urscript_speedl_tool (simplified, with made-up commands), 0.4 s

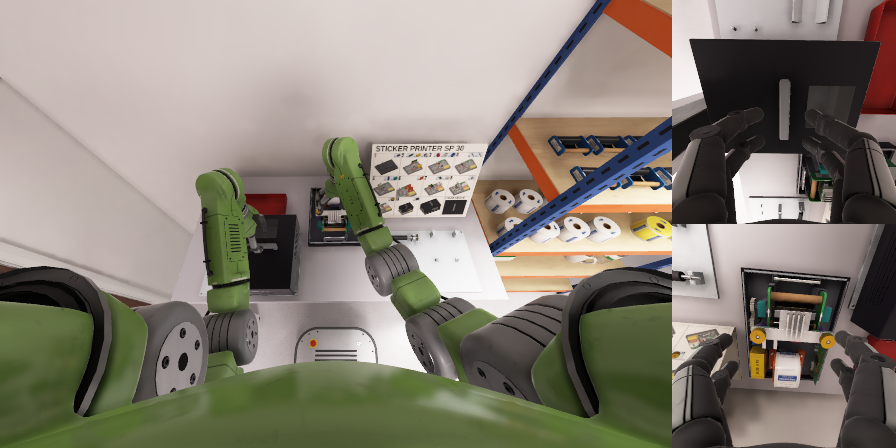R 11 654 457, 0 100 8, -99 1 -12, 115, tips 18 -66 147, 18 65 147, -18 65 147, -18 -65 147. L -253 640 313, 0 100 0, 0 0 100, 46, tips 18 31 147, 18 -31 146, -18 -31 147, -18 31 146. Base. Head 0 60. Camera 821, 0 87 50, 100 0 0

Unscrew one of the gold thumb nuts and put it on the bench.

right: speedl(in_tool([-0.004, -0.018, 0.007, -0.02, 0.02, -0.61]), a=5)
right: rq_move(77)
right: set_thumb([0.000, 0.019, 0.000])
right: set_index([0.000, -0.037, 0.000])
right: set_middle([0.000, -0.037, 0.000])
right: set_ring([0.000, 0.037, 0.000])
left: speedl(in_tool([0.000, 0.000, 0.000, 0.00, 0.00, 0.00]), a=5)
left: rq_move(161)
left: set_thumb([0.000, 0.000, 0.000])
left: set_index([0.000, 0.000, 0.000])
left: set_middle([0.000, 0.000, 0.000])
left: set_ring([0.000, 0.000, 0.000])
set_base([0.000, 0.000, 0.000])
set_head([0.00, 0.00])
